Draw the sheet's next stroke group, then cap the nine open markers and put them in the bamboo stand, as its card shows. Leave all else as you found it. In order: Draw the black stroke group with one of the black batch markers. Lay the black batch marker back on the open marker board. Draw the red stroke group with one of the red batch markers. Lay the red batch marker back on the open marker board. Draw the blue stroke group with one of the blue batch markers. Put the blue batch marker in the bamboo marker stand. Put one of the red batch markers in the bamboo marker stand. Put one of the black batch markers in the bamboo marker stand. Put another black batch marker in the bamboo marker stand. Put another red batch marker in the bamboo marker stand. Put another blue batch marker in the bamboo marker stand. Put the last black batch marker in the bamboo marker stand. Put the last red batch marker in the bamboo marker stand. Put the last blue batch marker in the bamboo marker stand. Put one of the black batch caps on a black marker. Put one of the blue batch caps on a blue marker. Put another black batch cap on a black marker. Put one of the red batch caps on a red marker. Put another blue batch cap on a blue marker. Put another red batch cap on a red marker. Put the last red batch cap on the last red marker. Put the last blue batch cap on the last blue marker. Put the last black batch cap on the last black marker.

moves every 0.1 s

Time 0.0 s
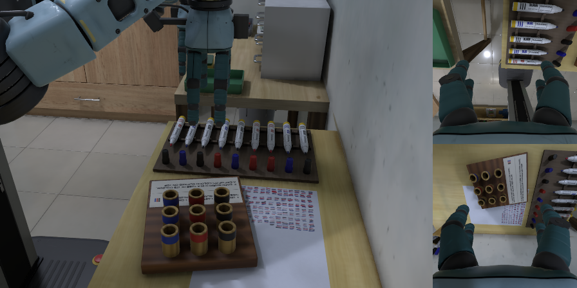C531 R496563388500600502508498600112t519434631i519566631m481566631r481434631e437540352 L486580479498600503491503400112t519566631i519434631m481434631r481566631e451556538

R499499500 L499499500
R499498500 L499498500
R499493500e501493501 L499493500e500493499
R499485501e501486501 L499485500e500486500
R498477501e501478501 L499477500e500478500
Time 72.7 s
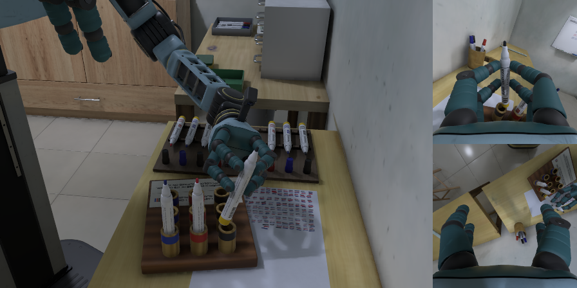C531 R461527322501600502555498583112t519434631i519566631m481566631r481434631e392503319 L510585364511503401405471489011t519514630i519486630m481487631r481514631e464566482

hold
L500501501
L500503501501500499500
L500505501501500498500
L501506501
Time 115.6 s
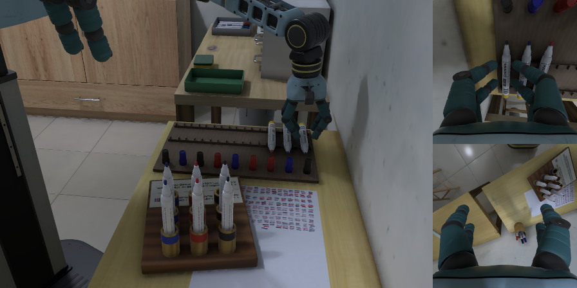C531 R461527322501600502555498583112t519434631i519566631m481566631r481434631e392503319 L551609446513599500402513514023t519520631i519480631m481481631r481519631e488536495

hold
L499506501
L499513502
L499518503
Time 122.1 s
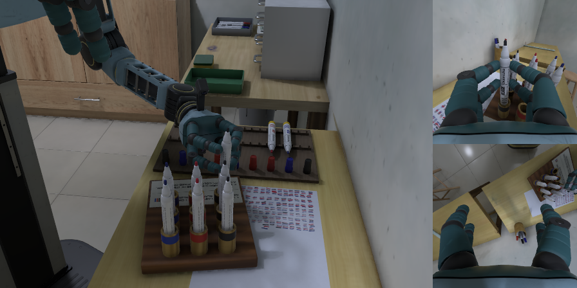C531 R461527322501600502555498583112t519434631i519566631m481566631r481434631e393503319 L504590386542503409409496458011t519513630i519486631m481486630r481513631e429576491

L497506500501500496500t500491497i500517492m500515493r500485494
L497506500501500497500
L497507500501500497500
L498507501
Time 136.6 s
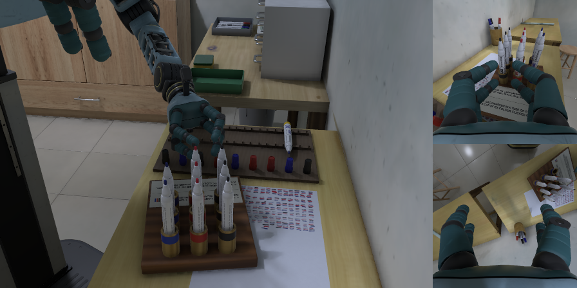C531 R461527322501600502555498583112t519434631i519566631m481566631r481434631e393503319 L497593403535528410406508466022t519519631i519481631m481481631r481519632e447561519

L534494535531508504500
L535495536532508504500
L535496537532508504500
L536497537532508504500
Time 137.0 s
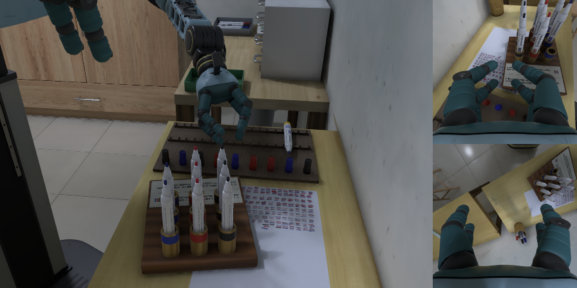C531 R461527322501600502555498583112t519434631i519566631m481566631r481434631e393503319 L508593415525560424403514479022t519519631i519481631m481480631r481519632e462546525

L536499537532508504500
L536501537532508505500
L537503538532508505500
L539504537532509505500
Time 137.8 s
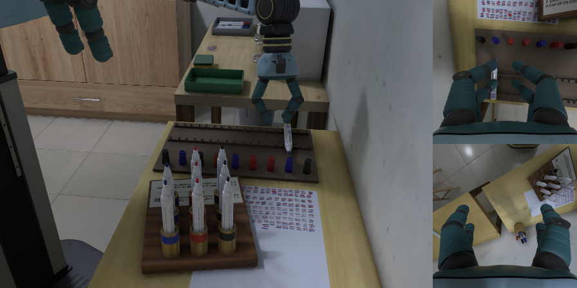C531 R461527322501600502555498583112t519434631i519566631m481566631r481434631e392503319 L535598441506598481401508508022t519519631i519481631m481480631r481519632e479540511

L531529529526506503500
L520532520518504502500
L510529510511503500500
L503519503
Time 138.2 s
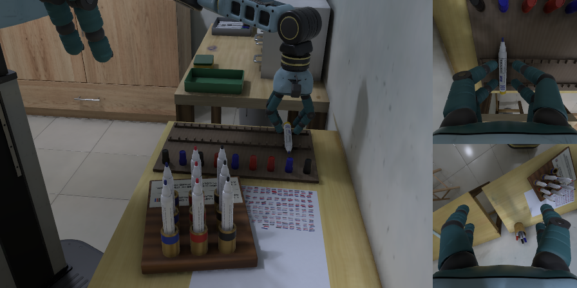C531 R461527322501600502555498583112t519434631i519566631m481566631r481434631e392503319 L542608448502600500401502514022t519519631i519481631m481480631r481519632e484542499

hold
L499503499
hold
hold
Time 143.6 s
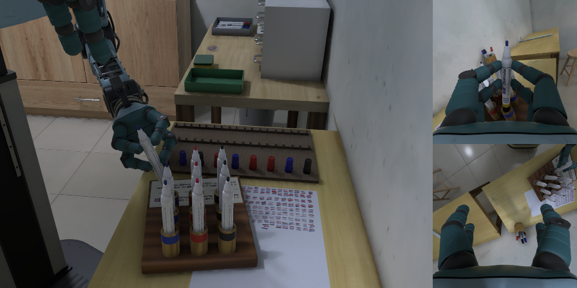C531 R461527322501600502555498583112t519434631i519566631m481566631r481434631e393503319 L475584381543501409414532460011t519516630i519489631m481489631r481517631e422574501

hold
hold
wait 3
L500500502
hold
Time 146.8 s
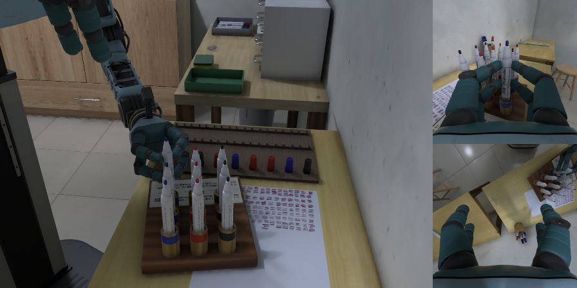C531 R461527322501600502555498583112t519434631i519566631m481566631r481434631e393503319 L481593384542503409409503458011t519516630i519489631m481489631r481516631e428573502

L499506500
L499506500
L499506500
L500506500
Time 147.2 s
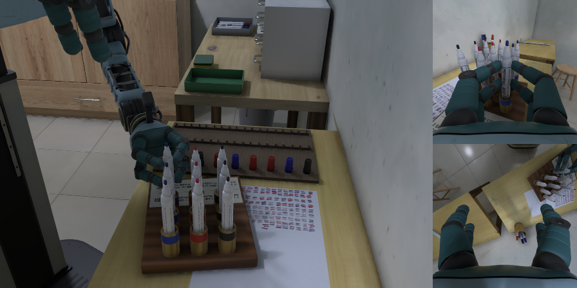C531 R461527322501600502555498583112t519434631i519566631m481566631r481434631e393503319 L481595384542503409409503458011t519516630i519489631m481489631r481516631e428574502

L500507500
L500506500
L499504500
hold
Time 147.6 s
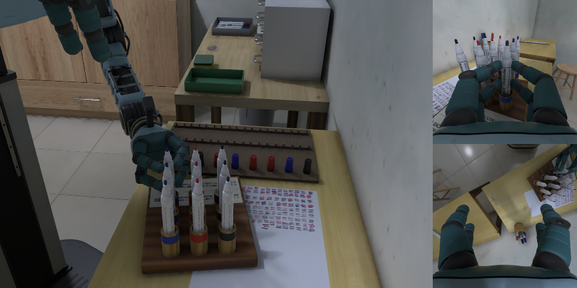C531 R461527322501600502555498583112t519434631i519566631m481566631r481434631e393503319 L481597384542503409409503458011t519516630i519489631m481489631r481516631e428574501

hold
hold
L499499501t500493497i500512494m500511495r500488495
Lt500498500i500504499m500504499r500496499
Lt500501500i500499500m500499500r500501500
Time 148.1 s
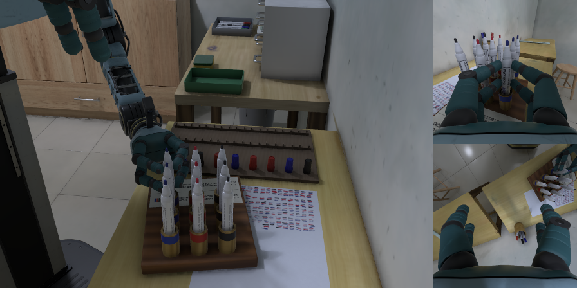C531 R461527322501600502555498583112t519434631i519566631m481566631r481434631e393503319 L481597384542503409409503458012t519517630i519489631m481488631r481516631e428574501

L499498502t500503500i500497500m500497500r500503500
L496495510
L492492519501501500500
L489490530504501501500t500499500i500496500m500495500
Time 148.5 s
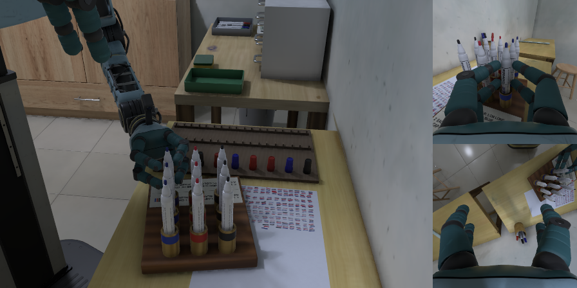C531 R461527322501600502555498583112t519434631i519566631m481566631r481434631e393503319 L480596387542503409409503458017t519519631i519486631m481486631r481519631e427573504

L488489537509502503500t500499500i500496500
L490489540516502506500i500496500
L492490539522503508500
L495492538526504509500t500501500e523470541
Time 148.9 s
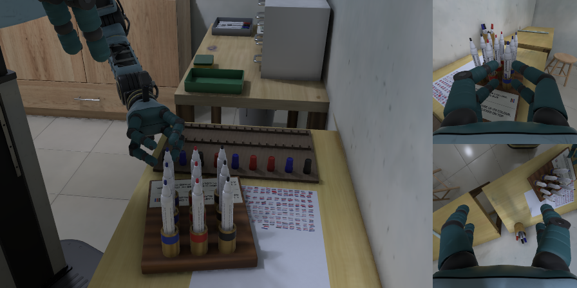C531 R461527322501600502555498583112t519434631i519566631m481566631r481434631e393503319 L477593399539520410408504461020t519518631i519482631m481481631r481519631e427566518

L497495537528504510500e533468536
L497498537529504510500
L496502537529504510500
L495506538529504509500
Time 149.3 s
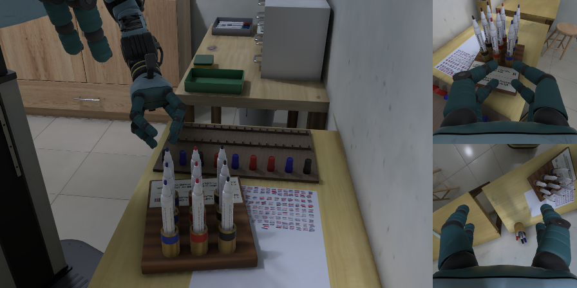C531 R461527322501600502555498583112t519434631i519566631m481566631r481434631e393503319 L475593412531552420406505467022t519519631i519481631m481481631r481519631e438555529

L495511538528504509500
L496519536526504509500
L497526533523503508500
L498527524517502506500
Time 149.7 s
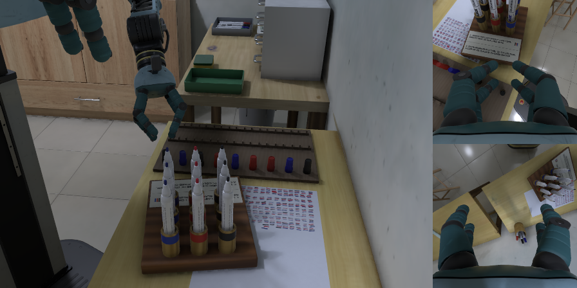C531 R461527322501600502555498583112t519434631i519566631m481566631r481434631e393503319 L474599424521576439404504472022t519519631i519481631m481481631r481519631e448546533

L499525514
L499516506
hold
L499502501501500500500
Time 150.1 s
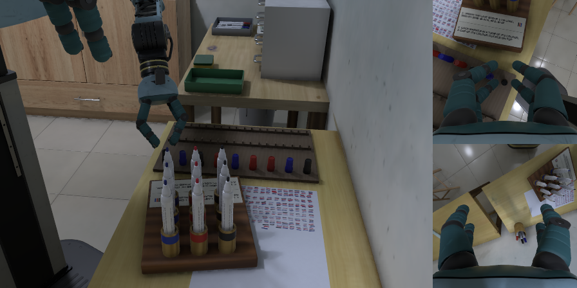C531 R461527322501600502555498583112t519434631i519566631m481566631r481434631e393503319 L474606428518582445404504473022t519519631i519481631m481481631r481519631e449546533

hold
hold
hold
L500507501
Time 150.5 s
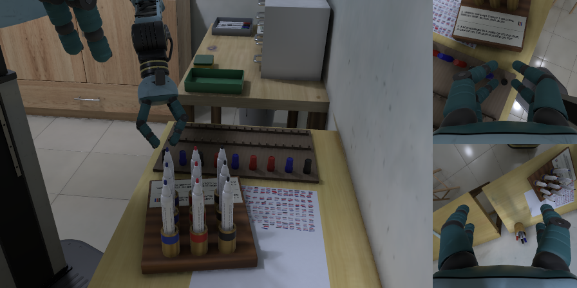C531 R461527322501600502555498583112t519434631i519566631m481566631r481434631e393503319 L474606428518582446404504473022t519519631i519481631m481481631r481519631e449546532

L500514501
L500519501
L500518500
L499513500
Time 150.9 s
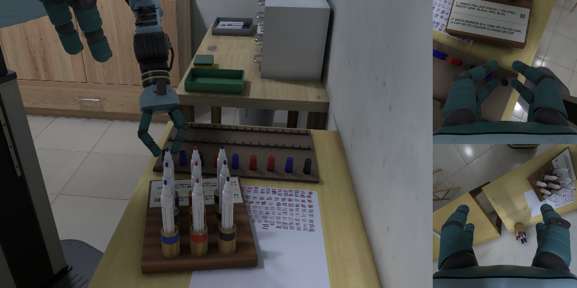C531 R461527322501600502555498583112t519434631i519566631m481566631r481434631e393503319 L474612428518582446404504473022t519519631i519481631m481481631r481519631e448549531

hold
hold
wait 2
L500500502t500496500i500504500m500506499r500495500
L500501502
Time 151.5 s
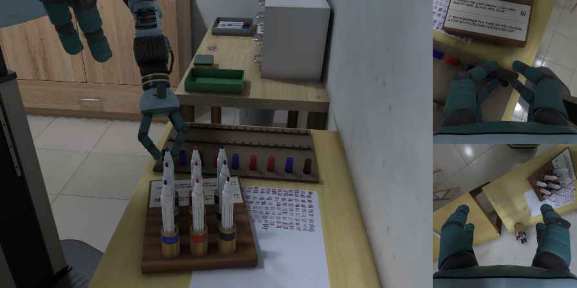C531 R461527322501600502555498583112t519434631i519566631m481566631r481434631e393503319 L474613428518582446404504473020t519519631i519482631m481482631r481519631e447549531

Li500504500r500495500
L500501501t500496500i500504500m500505500r500495500
Li500504500m500499500r500499500
Lt500496500i500504500m500499500r500500499
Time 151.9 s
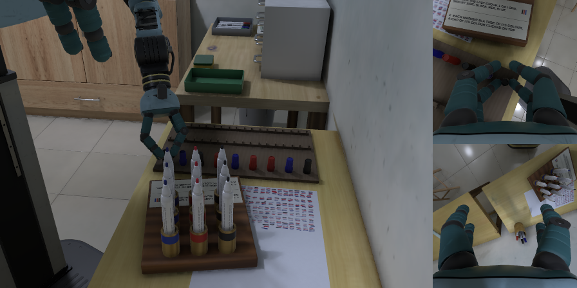C531 R461527322501600502555498583112t519434631i519566631m481566631r481434631e393503319 L474613429518582446404504473010t519514631i519487631m481486631r481515632e447549531

Lt500496501i500504501r500500499
L499499500t500496501i500504501
L498493500t500496500i500505500e506496501
L498485500t500494500i500506500r500501500e508493502
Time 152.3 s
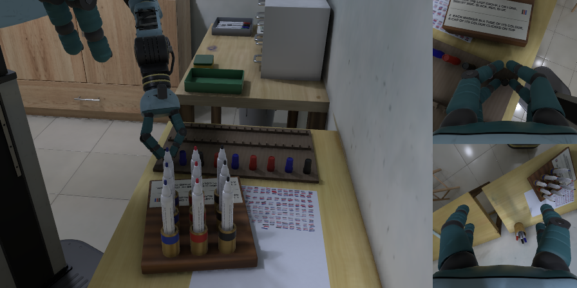C531 R461527322501600502555498583112t519434631i519566631m481566631r481434631e393503319 L474613428518582446404504473001t519509631i519491632m481485631r481515631e447549531

L498477500t500497499i500504498m500504499r500497499e509490504
L499469498t500494497i500509496m500510497r500490497
L502459492500499500500t500493496i500511494m500513496r500487496
L507449484500496500500
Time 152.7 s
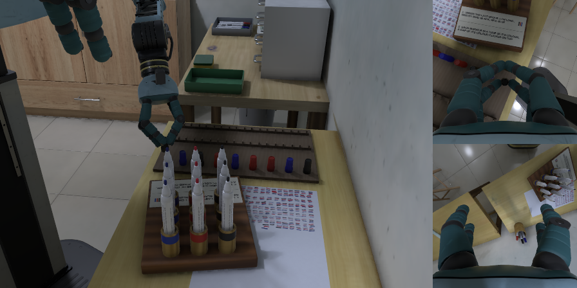C531 R461527322501600502555498583112t519434631i519566631m481566631r481434631e393503319 L474604428518582446404504473000t519506630i519494631m481487631r481513630e451546532

L515446472500492500500
L522446461500489500500
L525449452500488500500
L525451447500487500500
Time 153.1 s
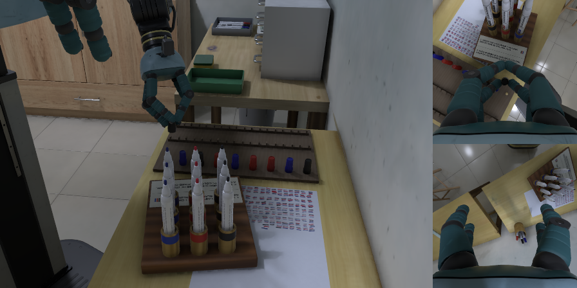C531 R461527322501600502555498583112t519434631i519566631m481566631r481434631e393503319 L481586417524582448407504463000t519506630i519494631m481488631r481513631e456556520

L526455442500486500500
L528459439500486500500e531516409
L531468436499486499500e527504412
L533478435499486499500e522495418
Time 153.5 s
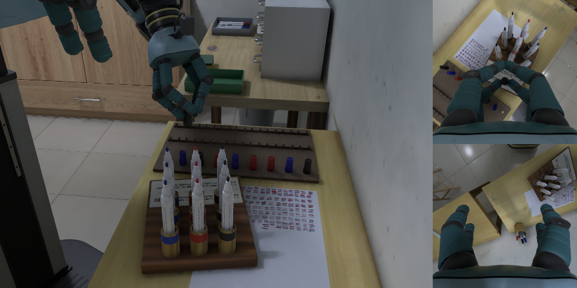C531 R461527322501600502555498583112t519434631i519566631m481566631r481434631e393503319 L491572396531583453414503448000t519506630i519494631m481488631r481513631e466564490

L532488440499486499500e514491430
L528497448499488499500
L521505462499491499500
L514511476499494499500
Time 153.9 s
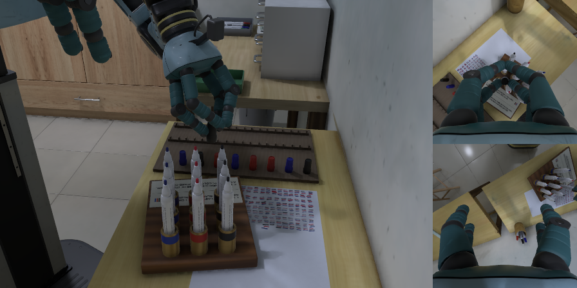C531 R461527322501600502555498583112t519434631i519566631m481566631r481434631e392503319 L501570378538583459423504437000t519506630i519494631m481488631r481513631e470561469

L507510489
hold
hold
hold
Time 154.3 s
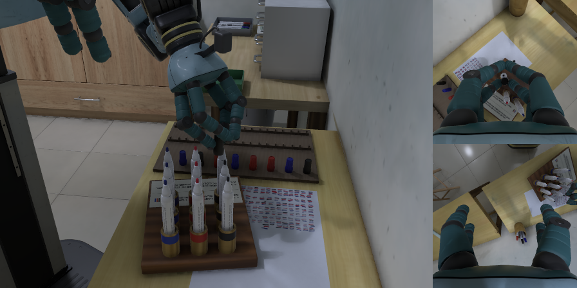C531 R461527322501600502555498583112t519434631i519566631m481566631r481434631e392503319 L503573374539582459425503435000t519506630i519494631m481488631r481513631e469561466

hold
L501500501t500493497i500512494m500512495r500488495
L502500500t500489495i500518491m500518492r500482492
L503500499t500489494i500518490m500519491
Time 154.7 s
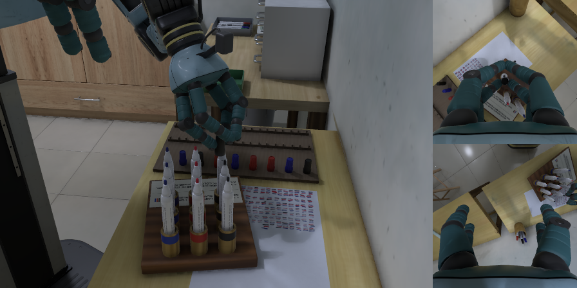C531 R461527322501600502555498583112t519434631i519566631m481566631r481434631e392503319 L503573374539582459425503434000t519505630i519495630m481489631r481512630e469561466

L503500499t500489494i500518490
L504500498
L504501498r500482491
L503503498
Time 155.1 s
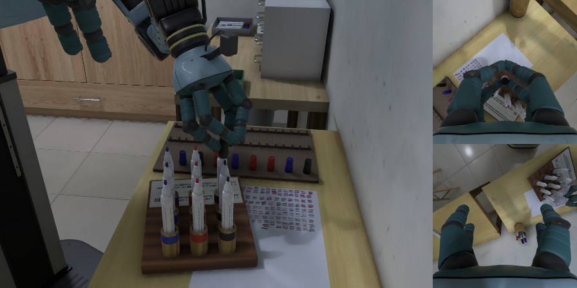C531 R461527322501600502555498583112t519434631i519566631m481566631r481434631e392503319 L505573373539582459425503434000t519505630i519495630m481489631r481512630e470560466

L502504499
L501505500r500482492
L501506501
L500507501
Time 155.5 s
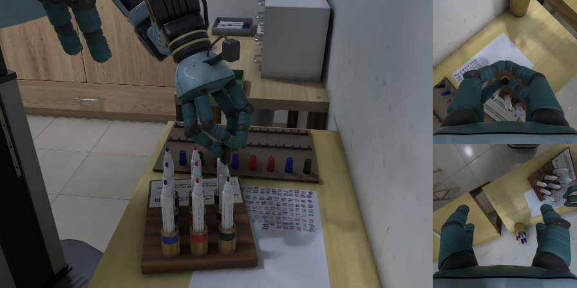C531 R461527322501600502555498583112t519434631i519566631m481566631r481434631e392503319 L505575373539582459425503435000t519505630i519495630m481489631r481512630e469561466

L499507501
L499507501
L499507502
L499508502
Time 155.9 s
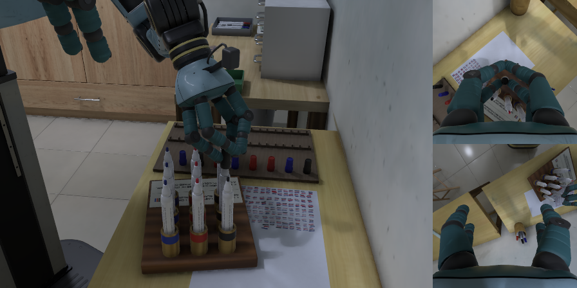C531 R461527322501600502555498583112t519434631i519566631m481566631r481434631e392503319 L505578373540582459425503434000t519505630i519495630m481489631r481512630e469561466

L499507501
L499507500
L499507500
L499508501
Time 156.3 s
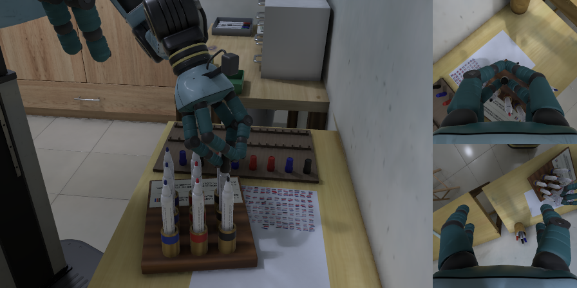C531 R461527322501600502555498583112t519434631i519566631m481566631r481434631e392503319 L505580373540582459425503434000t519505630i519495630m481489631r481512630e468562467

L499510501
L500511501
L500510500
L500506500m500513493r500488494
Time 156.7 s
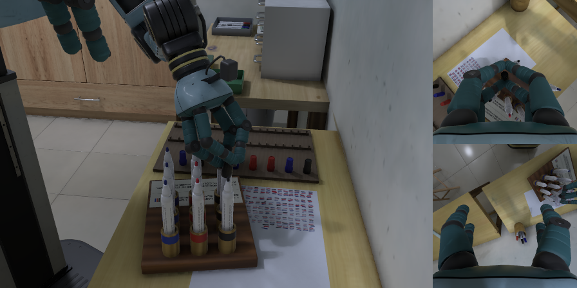C531 R461527322501600502555498583112t519434631i519566631m481566631r481434631e393503319 L505582373539582459425503435000t519505630i519495630m481494629r481506628e467563467

hold
hold
hold
L501501500t500490495i500517491m500512494r500490495
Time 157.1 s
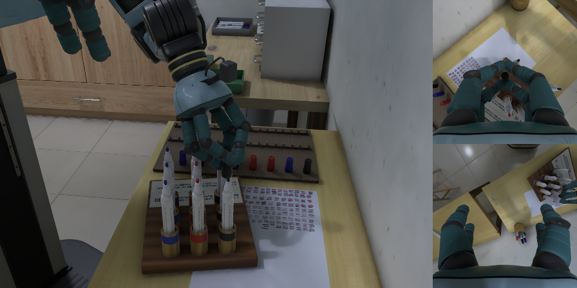C531 R461527322501600502555498583112t519434631i519566631m481566631r481434631e393503319 L504582373539582459424503435000t519505630i519495630m481493629r481506628e467563467

L501499500t500498498i500507495m500504498r500497498
Lt500508500i500493499m500493501r500507501
L501497500t500513501i500486501m500488503r500512503
L500488500m500488502r500512503e506495498
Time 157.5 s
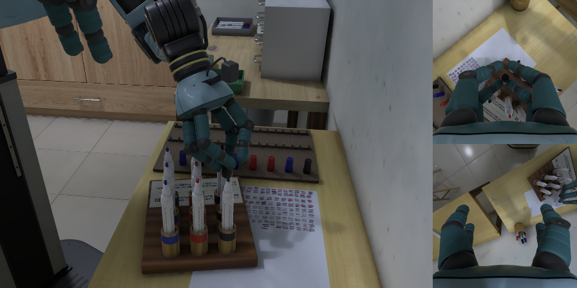C531 R461527322501600502555498583112t519434631i519566631m481566631r481434631e393503319 L505582373539582459424503435011t519515630i519487630m481487630r481513630e467563467

L499478503m500490502r500511503
L494476515500503500500m500496500r500505501
L487480529500506500500m500499500r500501500
L480490547500510500500
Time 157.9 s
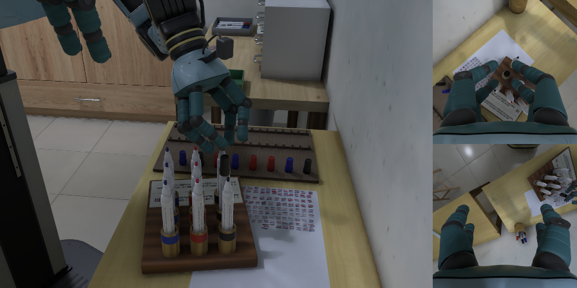C531 R461527322501600502555498583112t519434631i519566631m481566631r481434631e392503319 L503575378538582457422503437021t519519631i519481631m481481631r481520631e469562470

L475498559500512500500
L472509566500514500500e489503574
L472518568501515500500e485496582
L474529566501515500500e481487585
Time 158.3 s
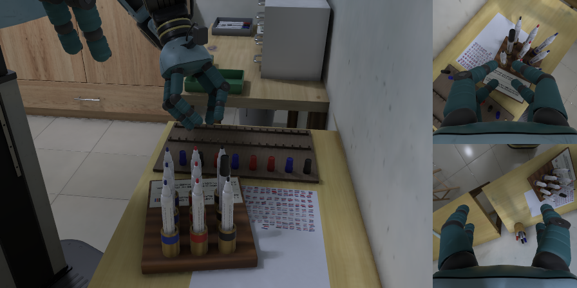C531 R461527322501600502555498583112t519434631i519566631m481566631r481434631e392503319 L494578400531581451413504450021t519519631i519481631m481481631r481519631e466563493

L477537562501515501500
L478543558501515501500
L478546553501515501500
L480546545500513500500
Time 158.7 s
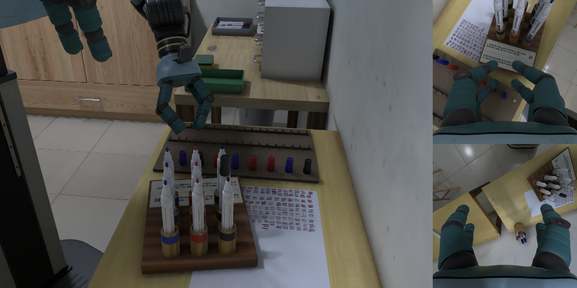C531 R461527322501600502555498583112t519434631i519566631m481566631r481434631e393503319 L486592418522582447406503466021t519519631i519481631m481481631r481519631e458555520

L485543535500511500500
L491537523
L494529513501504500500
L497518506
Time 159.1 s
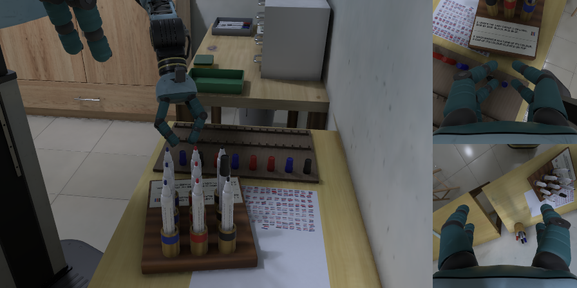C531 R461527322501600502555498583112t519434631i519566631m481566631r481434631e393503319 L483604426518582445404504474021t519519631i519481631m481481631r481519631e454547529

hold
hold
L499500501
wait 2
L499507501
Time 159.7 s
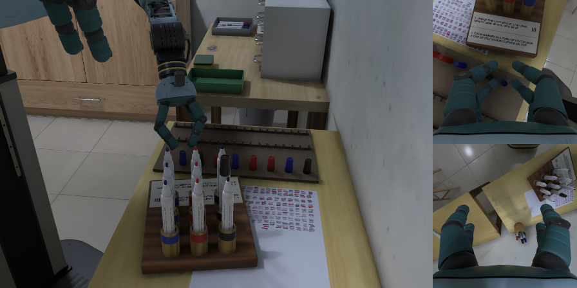C531 R461527322501600502555498583112t519434631i519566631m481566631r481434631e393503319 L483606426518582446404504474021t519519631i519481631m481481631r481519631e454548529

L499514502
L499520502
L499519502
L499513501
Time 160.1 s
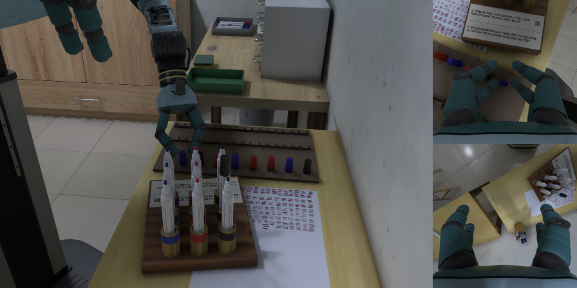C531 R461527322501600502555498583112t519434631i519566631m481566631r481434631e393503319 L483611427518582446404504474021t519519631i519481631m481481631r481519631e452550529

L499506501
hold
L499500501
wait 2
L500500501t500495500i500505500m500504500r500495500
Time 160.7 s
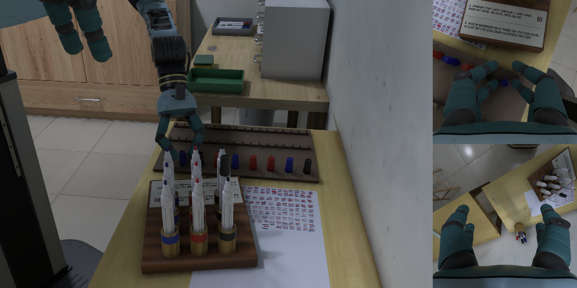C531 R461527322501600502555498583112t519434631i519566631m481566631r481434631e393503319 L483613427518582446404504474021t519519631i519481631m481481631r481519631e452550529

L500501502
Lt500495500i500506500m500504500r500495500
Lt500495500i500506500m500504500r500495500
Lt500495500i500506500m500504500r500495500
